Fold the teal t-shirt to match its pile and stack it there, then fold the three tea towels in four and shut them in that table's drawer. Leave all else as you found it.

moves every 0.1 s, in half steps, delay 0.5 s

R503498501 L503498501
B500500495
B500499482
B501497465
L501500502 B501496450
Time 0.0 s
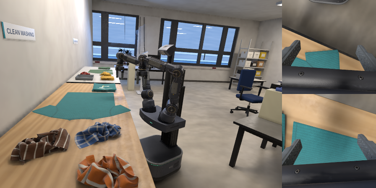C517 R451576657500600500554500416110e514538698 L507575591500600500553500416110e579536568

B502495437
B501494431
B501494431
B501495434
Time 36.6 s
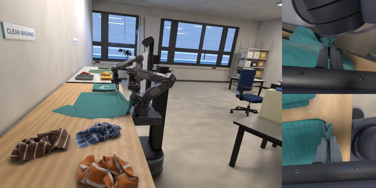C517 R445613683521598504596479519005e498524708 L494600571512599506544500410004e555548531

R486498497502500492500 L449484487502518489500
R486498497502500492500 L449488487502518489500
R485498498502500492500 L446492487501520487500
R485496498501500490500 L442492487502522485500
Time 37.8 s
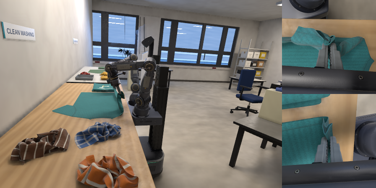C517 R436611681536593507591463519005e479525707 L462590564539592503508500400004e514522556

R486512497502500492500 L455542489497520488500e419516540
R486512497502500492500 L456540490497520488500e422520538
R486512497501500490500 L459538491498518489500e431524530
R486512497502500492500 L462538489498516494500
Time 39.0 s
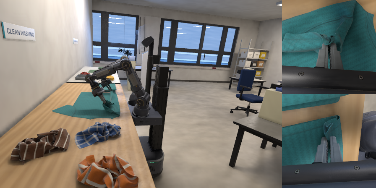C517 R427617679554584511582445517005e457532704 L435610556559579483472500404004e471531575

hold
hold
hold
hold
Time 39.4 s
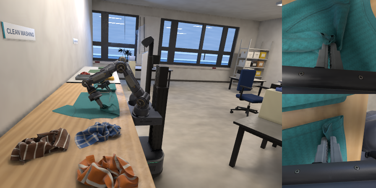C517 R425620678557581512580442516005e452534703 L429618555560577477464500407004e463536577

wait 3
L493500497
R500500500 L486502497
R497500499 L482502495
L485502495
R499498498 L491502496
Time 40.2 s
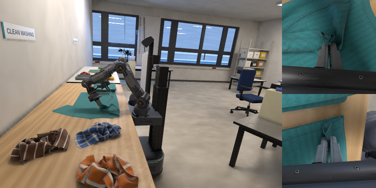C517 R425620678557581512580442516005e452534703 L429619555560576476463500407004e462536578

hold
L502498499
hold
hold
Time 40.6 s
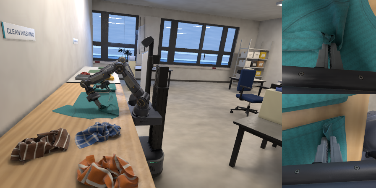C517 R424621678557581512580442516005e451534703 L426619554560576476464500407004e460539578

hold
R506496501502500499505 L502498499500500500514
R508494502502500499515 L502498499501500502517
R508494502500500500500
R508494502498500501525 L503500501500502500527
R508494502
R508492502500500500504 L498498501500500500503
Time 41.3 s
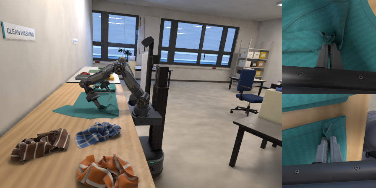C517 R424620678557581512580442516005e451534703 L425619554560576476463500407004e459539578

R499480498 L492484505
R487468494500500500506 L480470510500500500507
R471456492 L468456513501500502500
R461452491499500503500 L462454510502500503500
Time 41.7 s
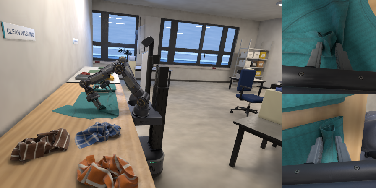C517 R425619679557581512579442516030e453534703 L425619554560577476463500407031e460539577

R456456490499500510500 L459458503506500513500
R456466490497500518500 L461464494508500523503
R454474491495500522500 L460466490511500529500
R451478491496500524503 L459468491511500529500
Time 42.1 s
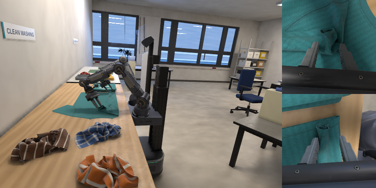C517 R424616678557581512579442516040e454533703 L423617555560577476463500407041e459539578

R450480492495500522500 L457474489511500529500
R448480493495500522504 L455476489512500530504
R445482492496500524500 L454478487512500530500
R444486491496500524500 L455482486511500529500
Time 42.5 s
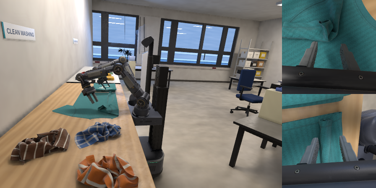C517 R415607677552585511583447517040e453533702 L414608556553582479463500407044e459539577

R443490489496500524500 L456486483511500529500
R444492491495500522500 L456490483511500529500
R454494491496500517500 L464494485510500522500
R468496494498500511500 L476496489505500516505
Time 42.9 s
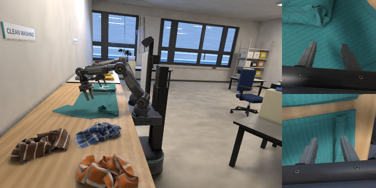C517 R405603675538592507590461518044e453533701 L405602553535593486463500407048e462537573

R485498498500500507500 L490498495503500508500
hold
hold
hold
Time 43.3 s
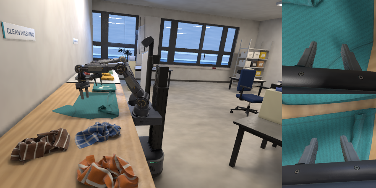C517 R391601673521598504596479519044e451534700 L394599550513599495463500407048e464537567

hold
hold
hold
R504498500 L503498501500500500503
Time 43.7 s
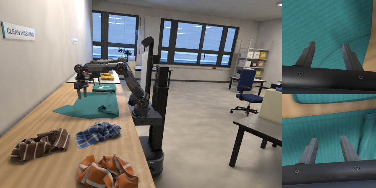C517 R388601672517598504597483519044e450534700 L392599549508600497463500407053e464536567

hold
hold
L502500499500500500494
hold
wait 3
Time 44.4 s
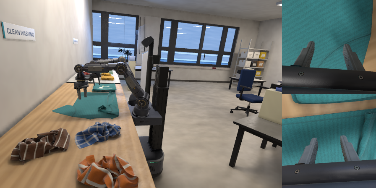C517 R388601672517598504597483519044e451534700 L392599549508600497463500407056e464536567

hold
R489500498 L511498502502494506500
R475504495499500503503 L523498507502488511497e537474505
R461506491499500506500 L539498509502482515507
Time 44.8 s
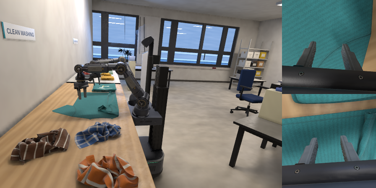C517 R388600672517598504597483519044e451534700 L392599549508600497463500407050e464537567

R452506492498500508495 L546500513504480517505
R447508491498500508500 L551502513503476519500
R450508492498500508493 L552504514503476519506
R452510492500500507500 L552506514503476519500
R455510493500500507500 L552506514503476519500
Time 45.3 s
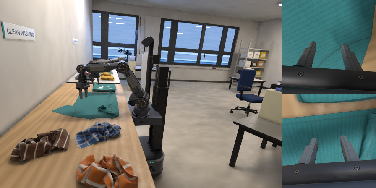C517 R384601671515599503597484519044e447536698 L396599550502600498470499405048e471532567

R455510493498500508500 L551506513503474519500
R459510495498500508497 L551504513503476519497
R462510496499500506507 L551506510503476519507
R466510495499500506500 L550506511500476519500
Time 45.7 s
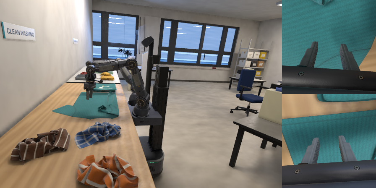C517 R374603670511599502597489520037e442539696 L405600552490600499485498401043e484526566

R466512495 L551508513497474518500
R470514498500500504500 L551510513495476518500
R472516497500500504500 L550512511495476518500
R475514497499500506497 L547512510495476518497
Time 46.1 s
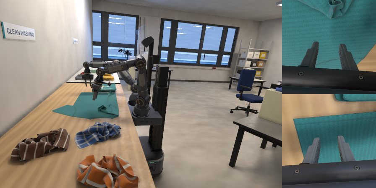C517 R365605668506600501598494520034e436544693 L415602555476597498503499400040e502522561

R476516499499500503507 L547514510496474519507
R477516501499500503500 L547514510496474519500
R479518497499500503500 L548516512495474518500
R482516497 L545518511495476518500
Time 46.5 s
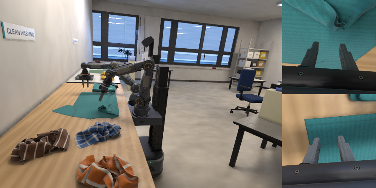C517 R357609667503600501598497520034e430549690 L426604558463592489523498403040e521524551

R487514499499500503500 L534514509497482514500
R493510500 L525510505498486511500
hold
hold
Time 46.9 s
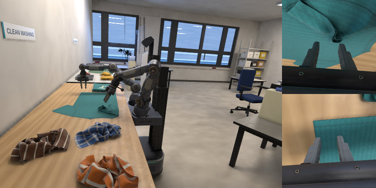C517 R353612667502600501598498520031e427553689 L434607560455587480538498407037e529528546

hold
L494500490500504500505
L482502479500506500507
L472504471500510500500
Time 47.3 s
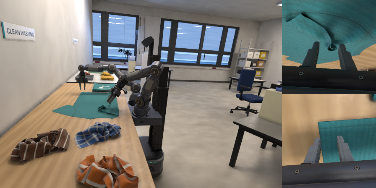C517 R350615667501600500598499520031e425555688 L441610561450582472549500413037e533530543

L468506468500512500507
L467512471500512500500
L471520481500508500500
L478524488
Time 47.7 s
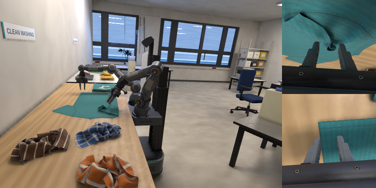C517 R350615667500600500598500520031e425555688 L440610560449582472548500412037e533530543

L487520494
L496512498
hold
hold
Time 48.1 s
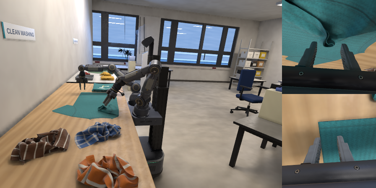C517 R350615667500600500598500520031e425555688 L433612554448582477541500409046e530528546

hold
L501498502500500500474
hold
hold
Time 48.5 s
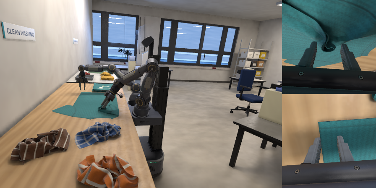C517 R350615667500600500598500520031e425555688 L430616553448582477540500408046e525525549

hold
hold
hold
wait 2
L502498499500500500490
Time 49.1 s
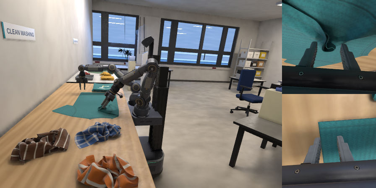C517 R350615667500600500598500520031e425555688 L430616553448582477540500408038e525525549

L502498499500500500490
L502500499500500500490
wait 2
L501498502500500500495
L501498502500500500495
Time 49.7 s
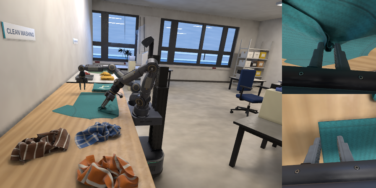C517 R350615667500600500598500520031e425555688 L430616553448582477540500408020e525525549

L501498502500500500495
hold
hold
hold
hold
